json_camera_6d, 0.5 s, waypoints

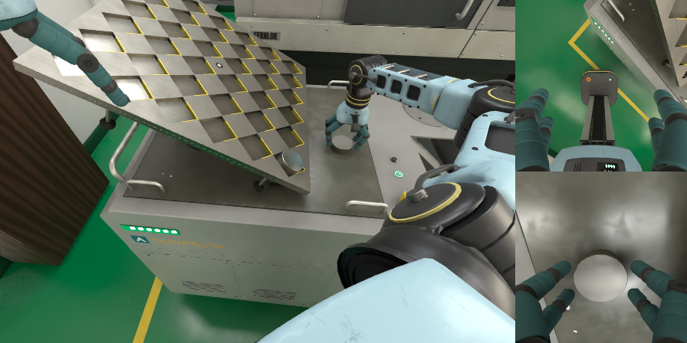R 261 -96 772, 0 64 76, -98 -14 11, 65, tips 19 -41 131, 19 40 131, -19 40 131, -19 -40 131. L -213 -62 254, 0 65 76, 77 -48 41, 112, tips 19 66 131, 19 -66 131, -19 -66 131, -19 66 131. Camera 1444, 0 -64 -77
{"right": {"position": [0.261, -0.096, 0.772], "rotation": [-0.174, 0.753, -0.635, -0.985, -0.136, 0.109], "gripper": 0.065, "thumb": [0.019, -0.041, 0.131], "index": [0.019, 0.040, 0.131], "middle": [-0.019, 0.040, 0.131], "ring": [-0.019, -0.040, 0.131]}, "left": {"position": [-0.213, -0.062, 0.254], "rotation": [-0.634, -0.591, 0.499, 0.773, -0.484, 0.409], "gripper": 0.112, "thumb": [0.019, 0.066, 0.131], "index": [0.019, -0.066, 0.131], "middle": [-0.019, -0.066, 0.131], "ring": [-0.019, 0.066, 0.131]}}

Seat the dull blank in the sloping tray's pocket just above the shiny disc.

{"right": {"position": [0.261, -0.091, 0.778], "rotation": [-0.175, 0.754, -0.633, -0.985, -0.136, 0.110], "gripper": 0.055, "thumb": [0.018, -0.034, 0.131], "index": [0.019, 0.033, 0.131], "middle": [-0.019, 0.033, 0.131], "ring": [-0.019, -0.033, 0.131]}, "left": {"position": [-0.213, -0.061, 0.254], "rotation": [-0.634, -0.592, 0.498, 0.773, -0.485, 0.409], "gripper": 0.112, "thumb": [0.019, 0.066, 0.131], "index": [0.019, -0.066, 0.131], "middle": [-0.019, -0.066, 0.131], "ring": [-0.019, 0.066, 0.131]}}
